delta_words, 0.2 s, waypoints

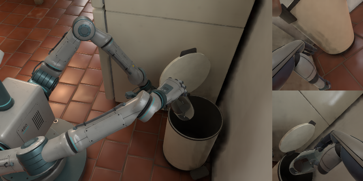R 133 712 588, 35 88 32, 55 -47 69, 32, tips 15 22 121, 22 67 123, 4 71 123, -12 63 119, -28 66 108. L 99 1076 806, 0 100 0, -96 0 26, 93, tips 15 10 122, 21 -103 119, 4 -105 123, -13 -106 119, -28 -102 98. Camera 1284, 0 76 65, 100 0 0

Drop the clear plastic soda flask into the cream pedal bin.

R right 32 down 43 away 16 tipnear 2 cw 4 tipright 3 close 15t503538484i498478493m500482493r500496499l500500500
